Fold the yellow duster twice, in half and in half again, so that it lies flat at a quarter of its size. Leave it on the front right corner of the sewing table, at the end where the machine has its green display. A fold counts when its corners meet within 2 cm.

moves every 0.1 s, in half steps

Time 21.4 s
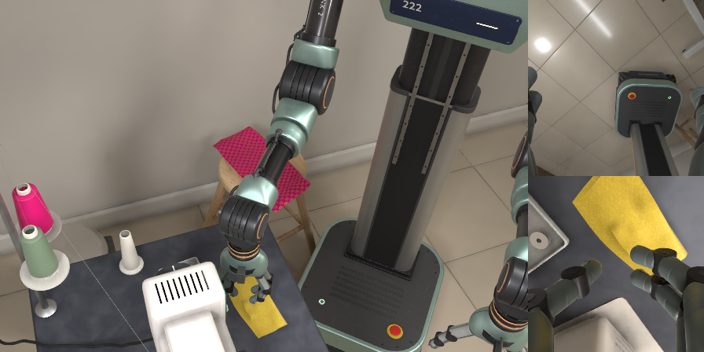C547 R497760412502600500599498485024t500479646i512520647m488520647e525685485 L599737368500600500409500541126t500575645i512426647m488426647e631686440

R504492505500538500500
R505492503500538500500
R507492504500538500500
R508490502500538500500
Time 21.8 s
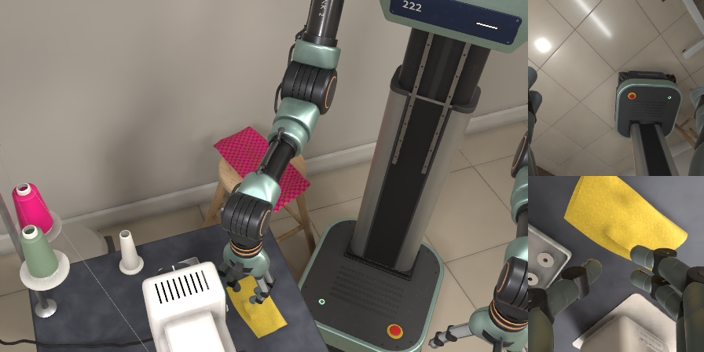C547 R498758413502600499591498458024t500479646i512520647m488520647e526686486 L599737368500600500409500541126t500575645i512426647m488426647e631686440

R507490504500538500500
R505490503500536500500
R507492504500536500500
R508492502500538500500
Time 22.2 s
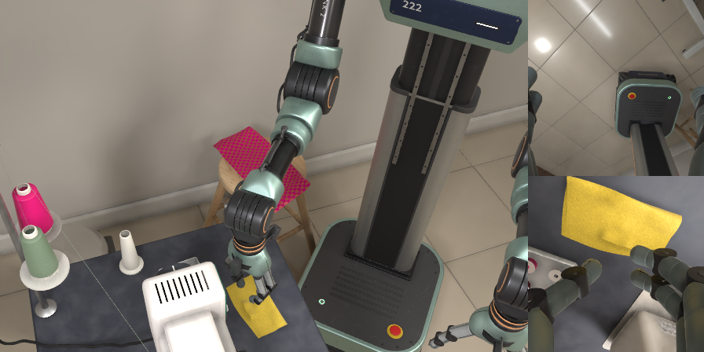C547 R499757413502600499576498435024t500479646i512520647m488520647e528686487 L599737368500600500409500541126t500575645i512426647m488426647e631686440

R508492502500538500500
R508492502500538500500
R509492505500538500500
R507492504500536500500
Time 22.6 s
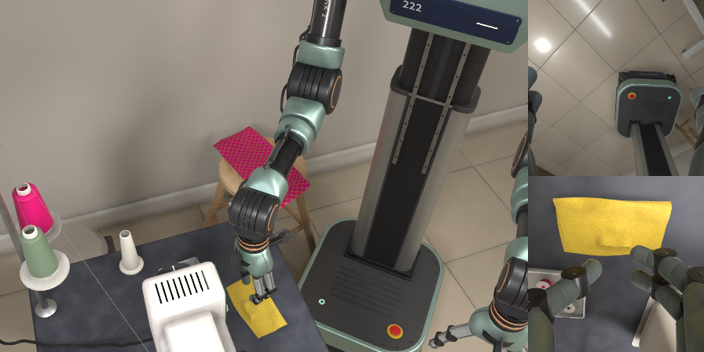C547 R501755413501600499555498416024t500479646i512520647m488520647e529687487 L599737368500600500409500541126t500575645i512426647m488426647e631686440

R505494503500522500500
hold
hold
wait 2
R505518503t500496500i500504500m500504500
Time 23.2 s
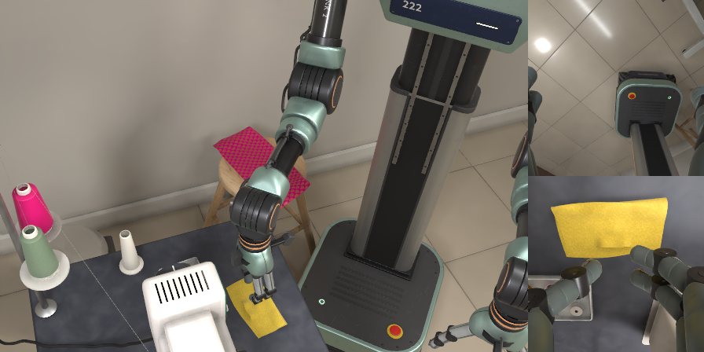C547 R501755413501600499549498413024t500479646i512520647m488520647e530687488 L599737368500600500409500541126t500575645i512426647m488426647e631686440

R512542504t500495500i500505500m500505500
R515558506
R513560505
R510558503497502501500
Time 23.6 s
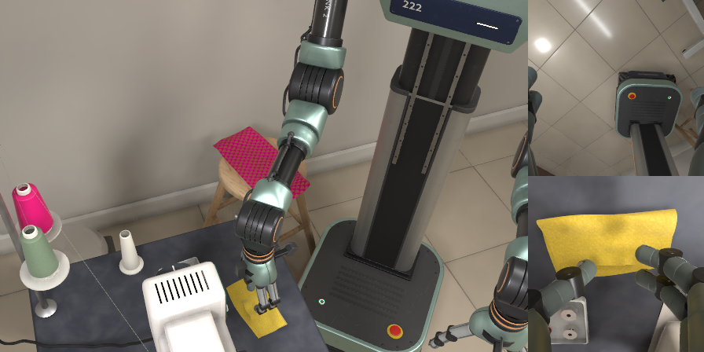C547 R504766414501600499549498413033t500474646i512525647m488525647e530686486 L599737368500600500409500541126t500575645i512426647m488426647e631686440

R504546502
R501536503
R501524503
R501510503500500500500
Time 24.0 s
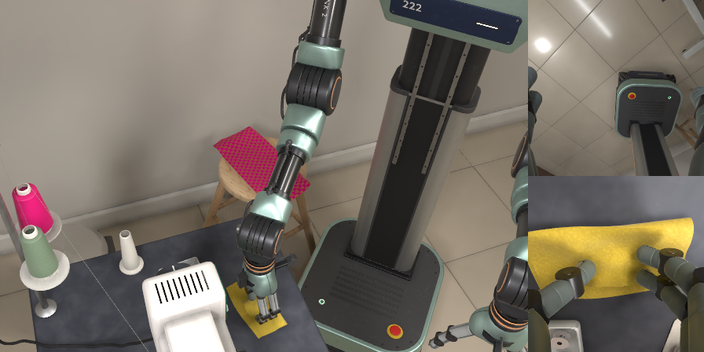C547 R504774413501600498549498413033t500474645i512525647m488525647e528685484 L599737368500600500409500541126t500575645i512426647m488426647e631686440

hold
hold
hold
Rt500504500i500495500m500494500
hold
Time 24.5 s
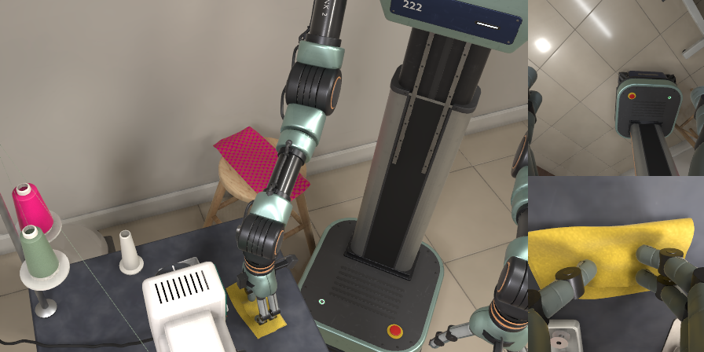C547 R504775413501600498549498413032t500475645i512524647m488524647e528685483 L599737368500600500409500541126t500575645i512426647m488426647e631686440

Rt500504500i500495500
Rt500504501i500495500m500494500
Rt500504501i500495500m500495500
Rt500504501i500495500m500495500
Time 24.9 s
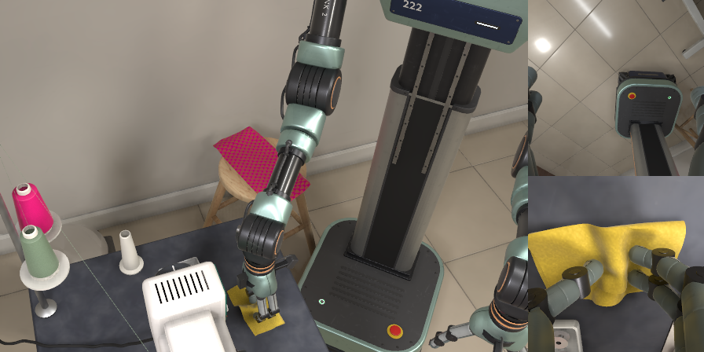C547 R504775413501600498549498413019t500481645i512518647m488517647e528685483 L599737368500600500409500541126t500575645i512426647m488426647e631686440

Rt500504500i500495500m500495500
Rt500505500i500495500m500495500
Rt500504500i500495500m500495500
Rt500504501i500495500m500495500
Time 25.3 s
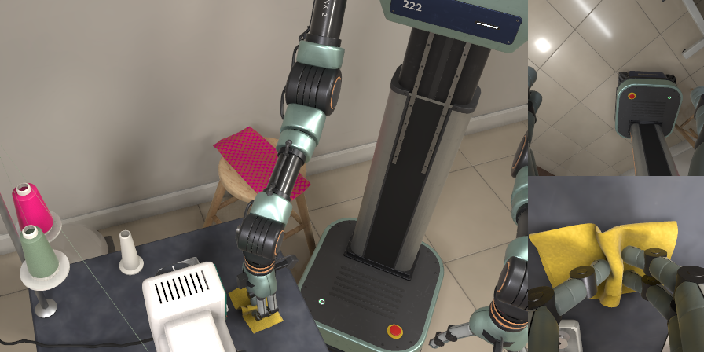C547 R504775413501600498549498413007t500487645i512512647m488511647e528685483 L599737368500600500409500541126t500575645i512426647m488426647e631686440

R502504505t500503501i500495500m500495500
Rt500504501i500495500m500495500
Rt500504500i500495500m500495500
Rt500505500i500495500m500495500
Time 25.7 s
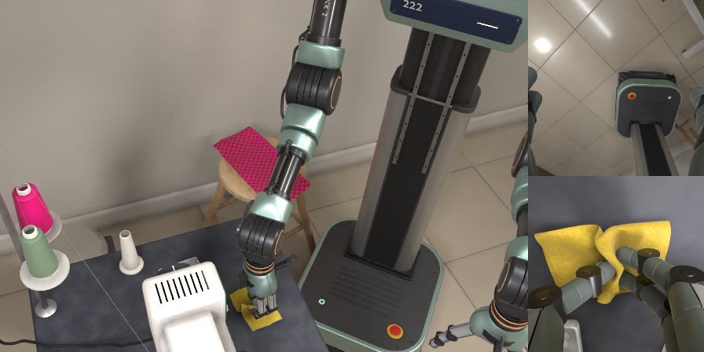C547 R504774413501600498549498413000t500491646i512507647m488506647e528685483 L599737368500600500409500541126t500575645i512426647m488426647e631686440

Rt500499500i500494500m500494500
Ri500493499m500494499
Rt500505498i500496498m500496498
hold
hold
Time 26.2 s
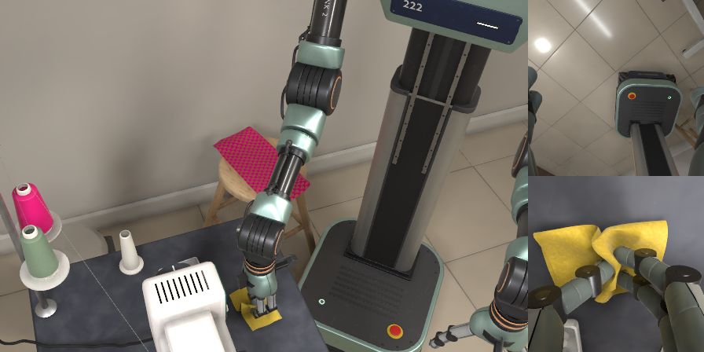C547 R504774413501600498549498413000t500490646i512506647m488505647e528685483 L599737368500600500409500541126t500575645i512426647m488426647e631686440

hold
hold
hold
R502496505
R502478505
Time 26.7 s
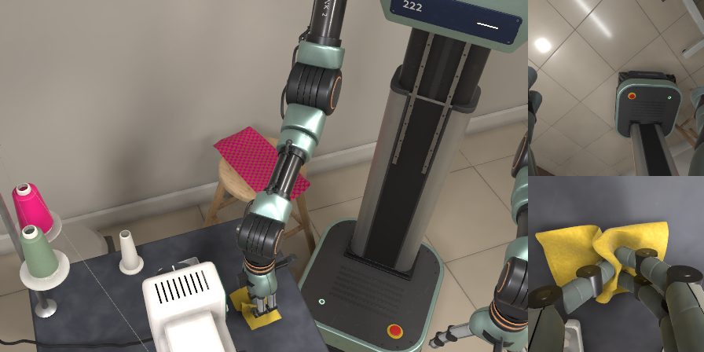C547 R504774414501600498549498413000t500491646i512507647m488505647e528685484 L599737368500600500409500541126t500575645i512426647m488426647e631686440

R500460504496500498500
R500452504489504494500
R500454509481508492500
R500460513473510488500
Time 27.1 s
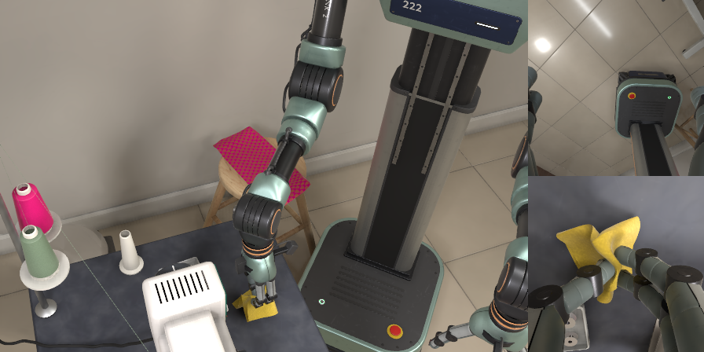C547 R504765414505599488545487412000t500491646i512507647m488505647e530689492 L599737368500600500409500541126t500575645i512426647m488426647e631686440

R499466520469512486500
R498472521467512485500
R499478520466512484500
R499488520466508484500
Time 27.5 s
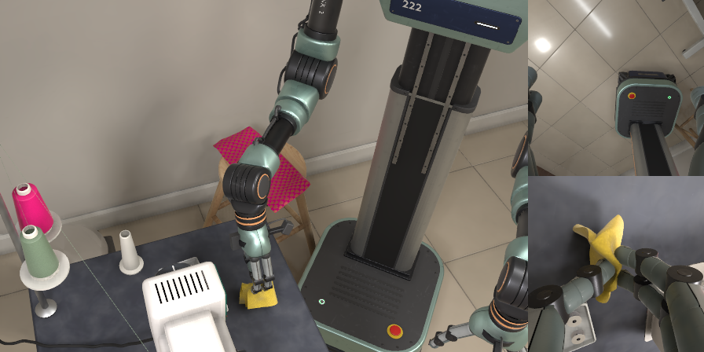C547 R504759417514592464534461414000t500491646i512507647m488505647e529694509 L599737368500600500409500541126t500575645i512426647m488426647e631686440

R499494520466504484500
R500500518465500486500
R501500519464500487500
R499502522463500485500
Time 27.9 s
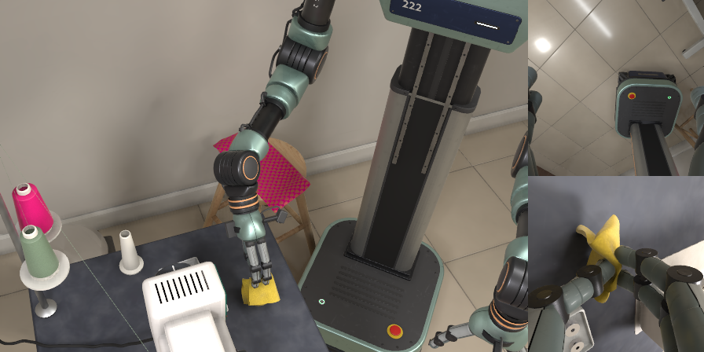C547 R504759421523578442528437427000t500491646i512507647m488505647e525695523 L598737368500600500409500541126t500575645i512426647m488426647e631686440

R500500525463500485500
R500500525464500487500
R501500523464500487500
R500502525463500485500
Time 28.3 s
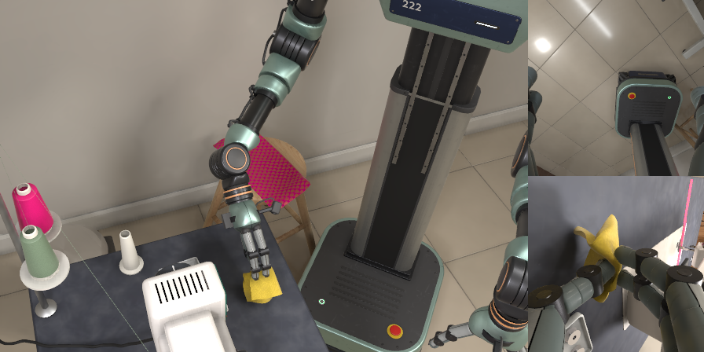C547 R504759425530557424521418447000t500491646i512507647m488505647e522694534 L598737368500600500409500541126t500575645i512426647m488426647e631686440

R499500520470500488500
hold
hold
R502498501498500499500
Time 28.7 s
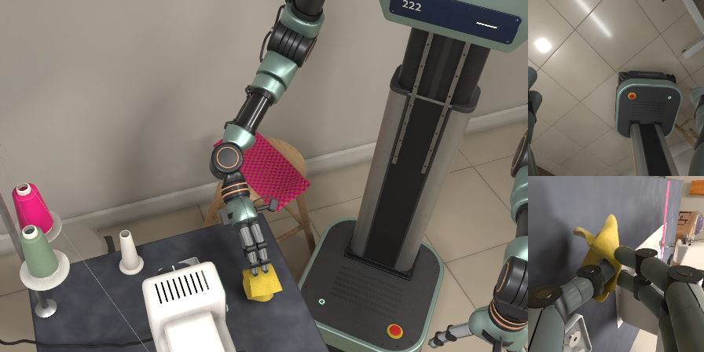C547 R504759427532548419518413455000t500491646i512507647m488505647e520694536 L598737368500600500409500541126t500575645i512426647m488426647e631686440

hold
hold
hold
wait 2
R503498499
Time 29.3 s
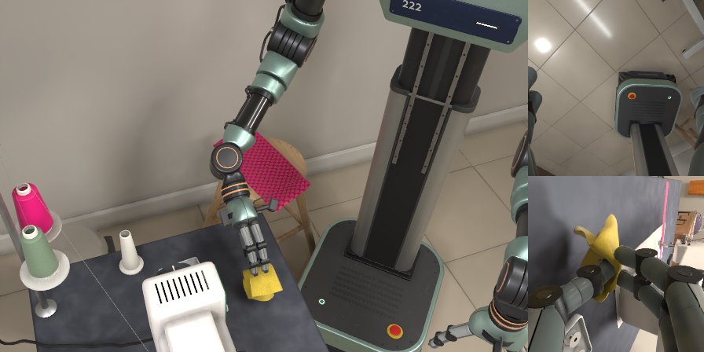C547 R504759427532548418518412455000t500491646i512507647m488505647e520694536 L598737368500600500409500541126t500575645i512426647m488426647e631686440

hold
hold
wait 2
R495510513
R490524527
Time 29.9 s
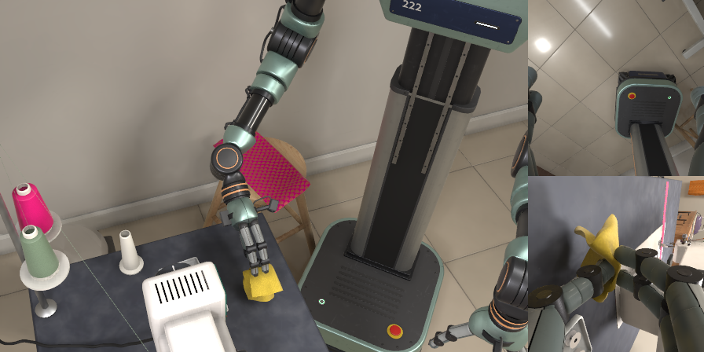C547 R503760427532548418517412455000t500491646i512507647m488505647e520694536 L598737368500600500409500541126t500575645i512426647m488426647e631686440

R487532536
R488534539502500501500
R486532543507500504500
R486530543513500505500
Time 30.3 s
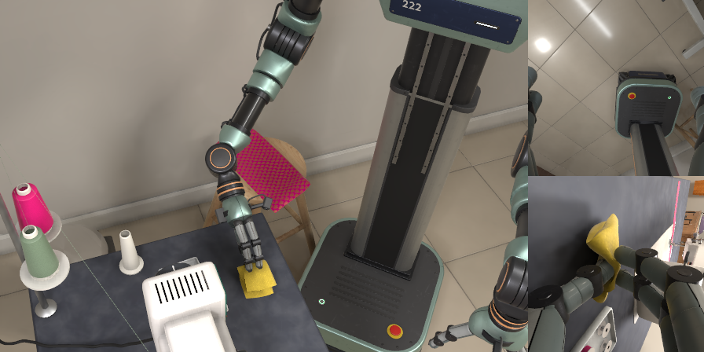C547 R500767435532550419518413454000t500491646i512507647m488505647e518693537 L598737368500600500409500541126t500575645i512426647m488426647e631686440

R487522536519500508500
R490516531522500510500
R493512526525500509500
R493510521525500509500
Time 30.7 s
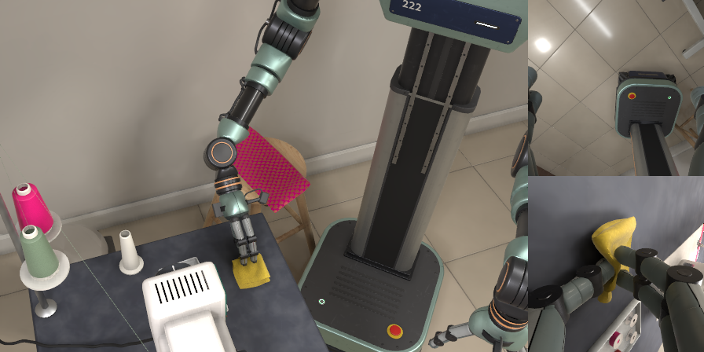C547 R498772442528563428523423441000t500491646i512507647m488505647e518692541 L598737368500600500409500541126t500575645i512426647m488426647e631686440

R495504513517500507500
hold
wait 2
Rt500503499i500497499m500498499
Rt500499499i500502499m500503499
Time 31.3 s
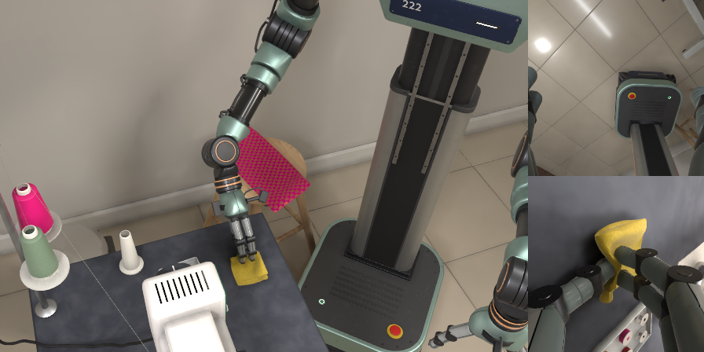C547 R497773444526569433525428435000t500491646i512507647m488505647e518692542 L598737368500600500409500541126t500575645i512426647m488426647e631686440

Rt500494499i500507499m500508499
Rt500493499i500508499m500510499
Rt500494500i500507500m500508500
hold
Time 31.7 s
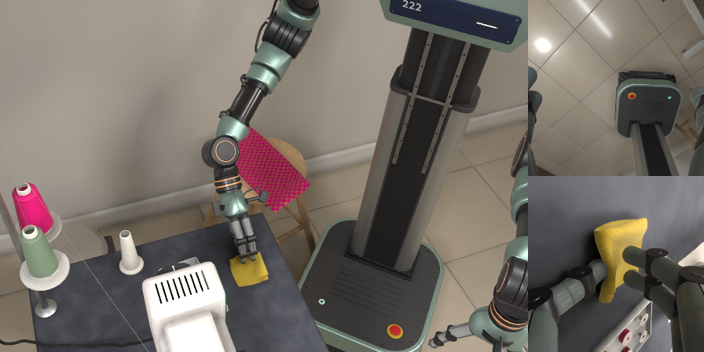C547 R497773444526569433525428435013t500484645i512514646m488514646e518692542 L598737368500600500409500541126t500575645i512426647m488426647e631686440

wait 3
Rt500499500
hold
hold
R497486514504500502500t500489500i500509500m500509500
R494472524507500504500t500478500i500517500m500517500
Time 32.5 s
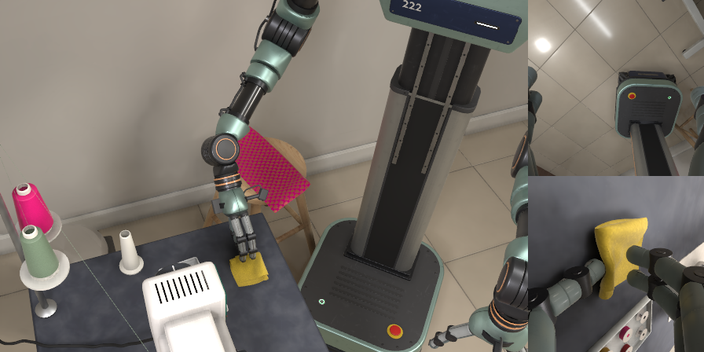C547 R496771446526571434526429434024t500478645i512519647m488519646e517691543 L598737368500600500409500541126t500575645i512426647m488426647e631686440

R495462522515500506500t500477500i500521500m500521500
R499460511523500508500t500486500
R503460499528500511500t500495500
R504464493532500512500
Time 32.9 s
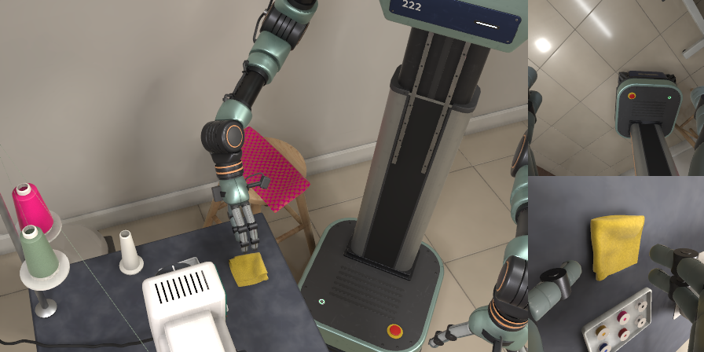C547 R496763448521583448530444423059t500461645i512537647m488537646e516690547 L598737368500600500409500541126t500575645i512426647m488426647e631686440

R505466491532500512500
R505466491532500512500
R505464487534500513500
R506464485534500513500
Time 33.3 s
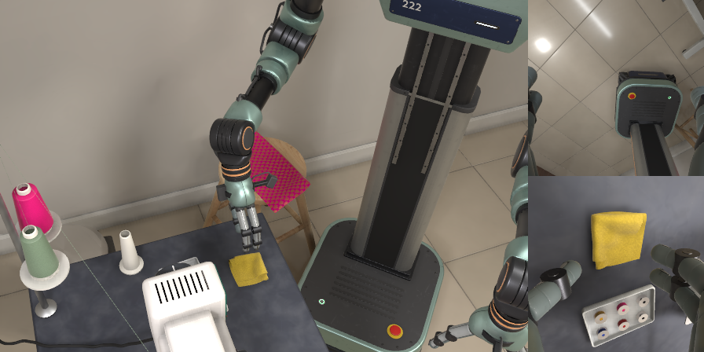C547 R496757446512594469534467412060t500461645i512538647m488538646e520693538 L598737368500600500409500541126t500575645i512426647m488426647e631686440

R507462483534500513500
R510464481534500513500
R512466477532500512500
R512468477530500512500
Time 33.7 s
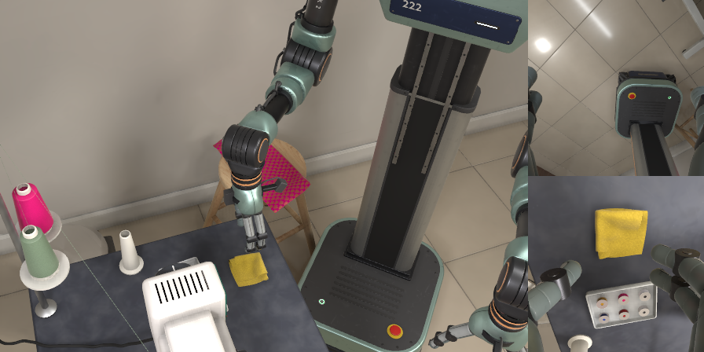C547 R498750442503600492536491407060t500461645i512538647m488538646e527696522 L598737368500600500409500541126t500575645i512426647m488426647e631686440

R508480486520500506500
R502490496508500502500
R500498504
hold
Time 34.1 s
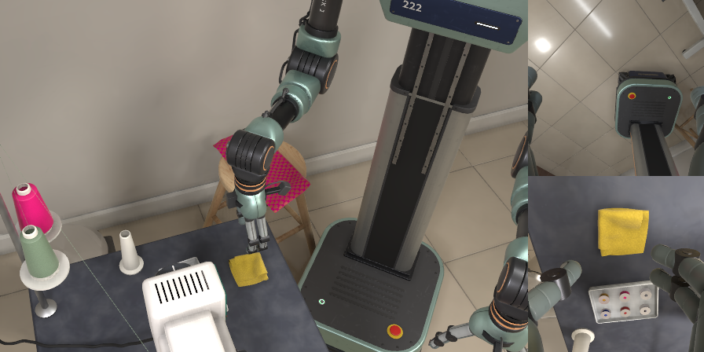C547 R498748441501600498536498407060t500461645i512538647m488538646e530695514 L598737368500600500409500541126t500575645i512426647m488426647e631686440

hold
hold
hold
hold
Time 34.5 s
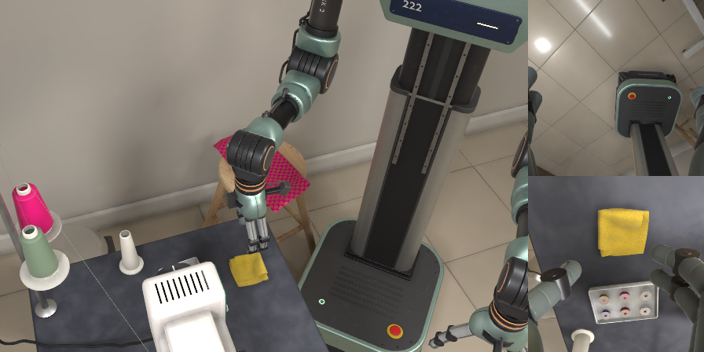C547 R498748441501600498536498407060t500461645i512538647m488538646e530695514 L599737368500600500409500541126t500575645i512426647m488426647e631686440

hold
hold
hold
hold
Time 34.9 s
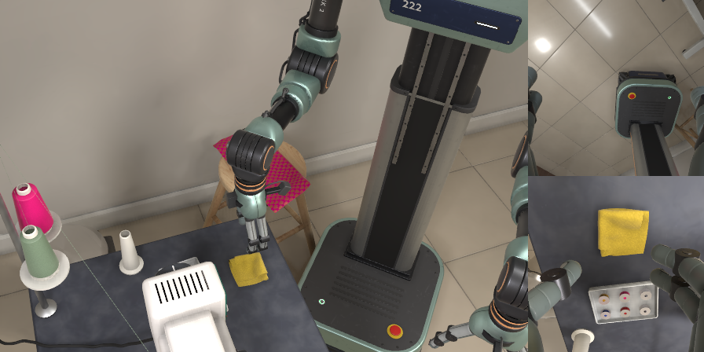C547 R498748441501600498536498407060t500461645i512538647m488538646e530695514 L599737368500600500409500541126t500575645i512426647m488426647e631686440

hold
hold
hold
hold
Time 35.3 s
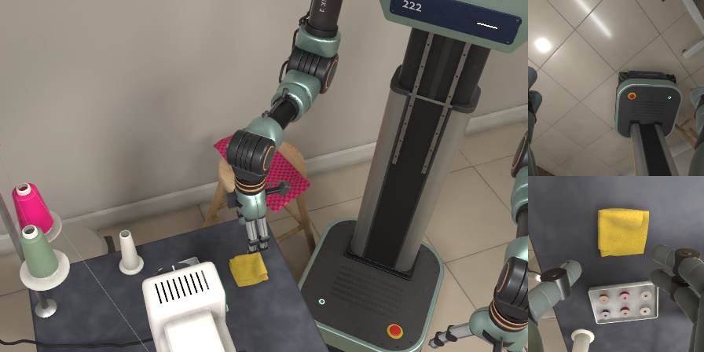C547 R498748441501600498536498407060t500461645i512538647m488538646e530695514 L599737368500600500409500541126t500575645i512426647m488426647e631686440

done
